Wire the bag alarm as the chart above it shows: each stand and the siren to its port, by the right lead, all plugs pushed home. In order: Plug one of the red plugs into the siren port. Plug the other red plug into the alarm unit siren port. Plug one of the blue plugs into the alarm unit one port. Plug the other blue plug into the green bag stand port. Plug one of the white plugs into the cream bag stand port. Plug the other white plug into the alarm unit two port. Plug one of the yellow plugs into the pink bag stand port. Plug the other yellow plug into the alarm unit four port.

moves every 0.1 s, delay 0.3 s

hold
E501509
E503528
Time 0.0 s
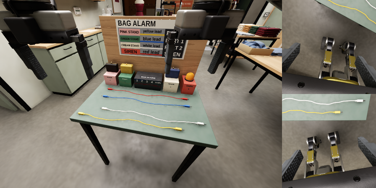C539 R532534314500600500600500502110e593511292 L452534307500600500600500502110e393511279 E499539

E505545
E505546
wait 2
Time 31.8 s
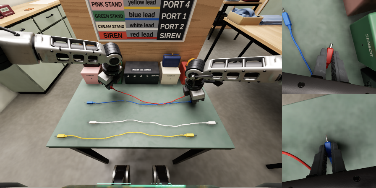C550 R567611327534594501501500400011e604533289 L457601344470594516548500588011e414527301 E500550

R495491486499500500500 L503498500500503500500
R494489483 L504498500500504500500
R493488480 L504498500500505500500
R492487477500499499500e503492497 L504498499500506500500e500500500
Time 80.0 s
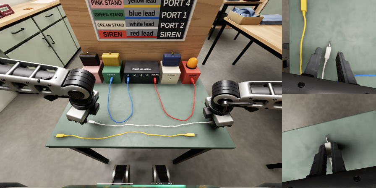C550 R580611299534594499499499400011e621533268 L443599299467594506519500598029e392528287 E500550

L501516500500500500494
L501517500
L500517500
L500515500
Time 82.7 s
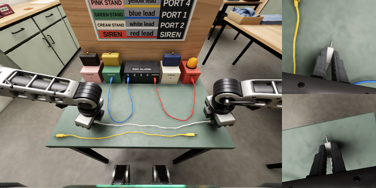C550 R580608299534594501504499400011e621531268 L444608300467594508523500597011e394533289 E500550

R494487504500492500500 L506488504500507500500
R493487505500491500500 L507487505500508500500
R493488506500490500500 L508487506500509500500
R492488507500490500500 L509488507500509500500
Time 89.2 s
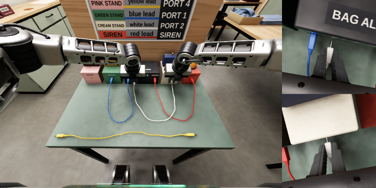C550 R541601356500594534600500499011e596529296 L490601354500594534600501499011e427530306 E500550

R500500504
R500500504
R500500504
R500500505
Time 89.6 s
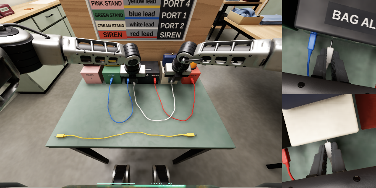C550 R541601357500594534600500499011e595529296 L490601354500594534600501499011e427530306 E500550

R500500506
R500500506
R500500507
R501501507
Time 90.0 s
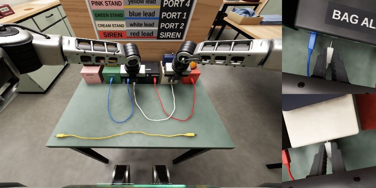C550 R541601358500594533600500499011e595529296 L490601354500594534600501499011e427530306 E500550

R501501507
R501501506
R500500506
R500500507
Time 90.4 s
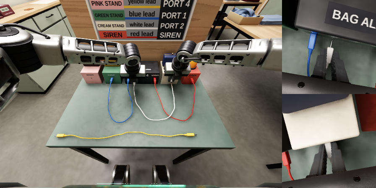C550 R541601358500594533600500499011e595530296 L490601354500594534600501499011e427530306 E500550

R500500508
R500500509
hold
R500500510
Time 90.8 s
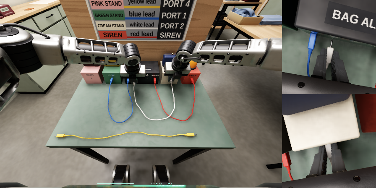C550 R541601359501595533600500499011e594530297 L490601354500594535600501499011e427530306 E500550

R500500511
R500501501500500500500
R500501502502500500500
hold
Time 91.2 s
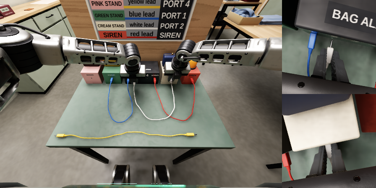C550 R541601359501595532600500499011e594530297 L490601354500594535600501499011e427530306 E500550

hold
hold
hold
R500500502
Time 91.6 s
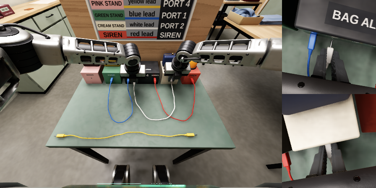C550 R541601359501594533600499499011e594530297 L490601354500594534600501499011e427530306 E500550

R500500502501500501500 L500501501
L500502501
R500500502501500500500 L500502501
L500501502
L500500502
L500500502
L500500502
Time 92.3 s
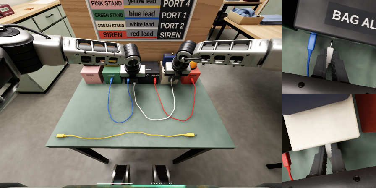C550 R541601359500594534600500499011e595530296 L490602354500594534600501500011e427531306 E500550

hold
L501500502
L500500503
hold
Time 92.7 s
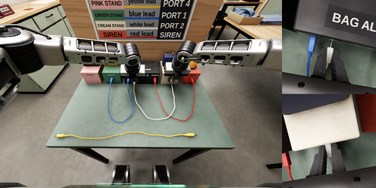C550 R541601359500594534600500499011e595530296 L490602355500594534600501500011e427531306 E500550

L500500503
L500500503
L500500503
L500500503
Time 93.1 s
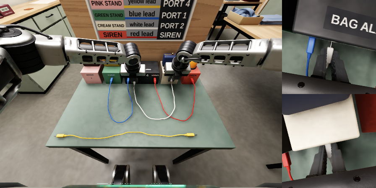C550 R541601359500594534600500499011e595530296 L490602356500594534600501499011e428531306 E500550

L500500504
hold
L500500503
L500500503
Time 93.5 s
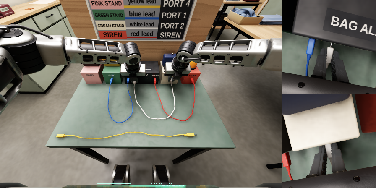C550 R541601359501594534600500499011e595530296 L490602356500594534600501499011e428531306 E500550

L500500504
L500500505
L500500505
L500500506
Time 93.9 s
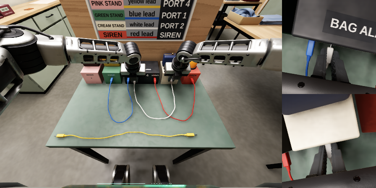C550 R541601359501594534600500499011e595530296 L490602357500594534600501500011e429531306 E500550

hold
L500500507
hold
L500501507
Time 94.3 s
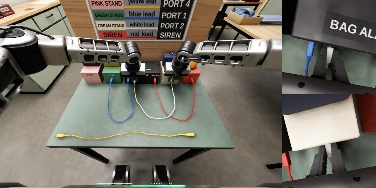C550 R541601359501594534600500499011e595530297 L490602358499594533600501500011e429532306 E500550

L500501507
L500501507
hold
L500501507
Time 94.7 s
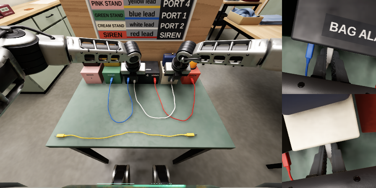C550 R541601359501594534600500499011e594530297 L490602358499594533600501500011e429532306 E500550

L499501508
L499501509
L500501510
L500501511
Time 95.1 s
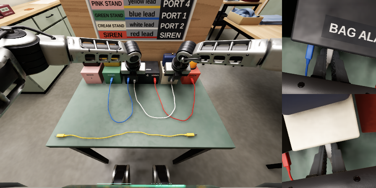C550 R541601359501594534600500499011e594530297 L490602359499594533600501499011e430532306 E500550

R500501501500500500500 L500501501501500500500
hold
hold
L500501502
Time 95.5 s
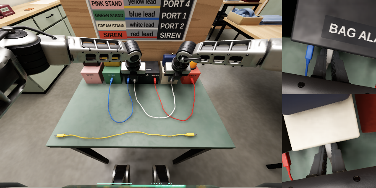C550 R541601359501594534600500499011e595530297 L490602359499595532600501499011e430532307 E500550

hold
hold
L500501501502500499500
R500501500
L500501500501500500500
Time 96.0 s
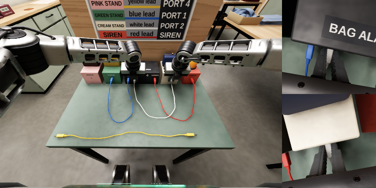C550 R541601359501594534600500499011e594530296 L490602358499595533600501499011e429532306 E500550

R500501499
L500500499
R500501498
hold
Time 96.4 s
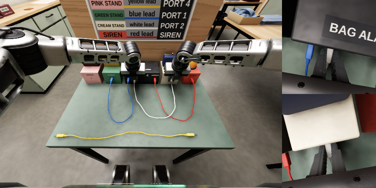C550 R541601359501594534600500499011e595530296 L490602358500594534600500500011e429532306 E500550

hold
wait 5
R500501498499500500515 L500500498500500500514
L500500498500500500511
hold
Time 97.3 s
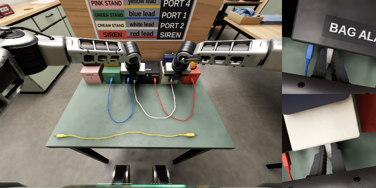C550 R541601358500594535600500499011e595530296 L490602358500594535600500500011e429532306 E500550

hold
hold
hold
hold
hold
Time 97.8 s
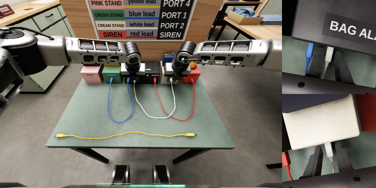C550 R541602358500594534600500499026e595530296 L490602358500594535600500500022e428532306 E500550

R500497499 L500497499
R499494498 L500494498
R499491498500501500500 L500491497
R500491497 L500491496500499500500
R500491496500501500500 L500491496499498500500
R500490495501502500500 L500491495499497500500
R500490494501503500500 L500490495500497500500
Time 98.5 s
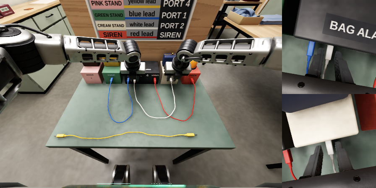C550 R541599357501594534600500498026e596528296 L490599357500594535600500500022e427530306 E500550

R501491493500503500500 L500491494500497500505
R501492493500504500500 L499493493500496500500
R502494492500505500500 L497495492500495500497
R503496490500506500500 L494496490500494500500
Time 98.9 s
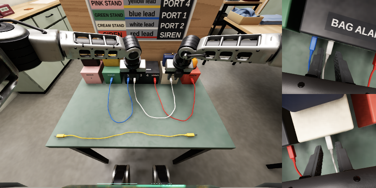C550 R541595355502594535600500495026e597526294 L490595355498594534600500504023e427528305 E500550

R504497487500508500504 L490497488500492500500
R504497485499511500500 L485497486500489500500e490493497
R504496484499513500500 L480497484500487500500
R506496482500514500500 L475497482500486500500
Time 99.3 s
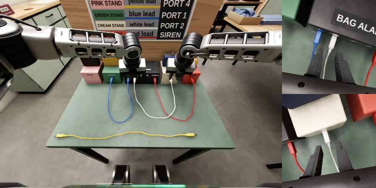C550 R542592351505594534599500486029e599525293 L488592350496594534599500513024e424526305 E500550

R507497479500516500500 L471496480500484500505
R506497477500517500500 L469495478499483500500
R505497477500518500503 L467496478499482500496
R506497476500519500500 L466497477500481500500e477495488
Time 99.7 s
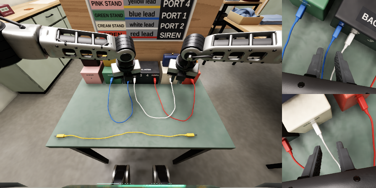C550 R544591343511594532594500466030e601524292 L478591343489594533595500532025e416524302 E500550

R507498476499519500497 L466498475500482501500
R506498476499518500500 L467498475499482501500
R505499475500517500500 L470499476499483500500
R505500476500516500500 L473500477500484500500
